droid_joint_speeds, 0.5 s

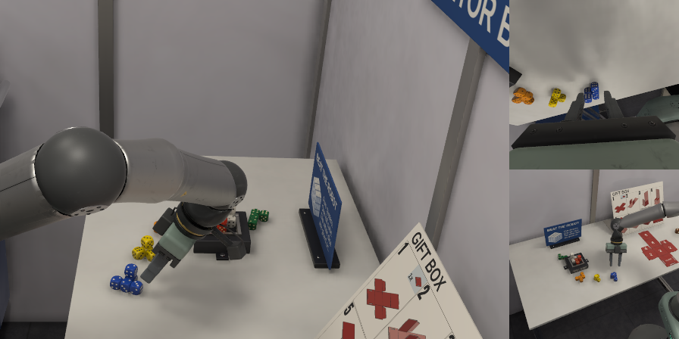R joints 98 54 63 106 -25 67 -113, 345 -296 63, 2 50 -87, -100 4 -1, 37. Torso joints 521. Base. Camera -645 -651 843, 86 17 -48, 24 -97 9

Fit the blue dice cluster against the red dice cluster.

[-0.04, 0.09, -0.07, 0.14, -0.11, -0.20, 0.07, 0.67, 0.002, 0.000, 0.000, 0.000]
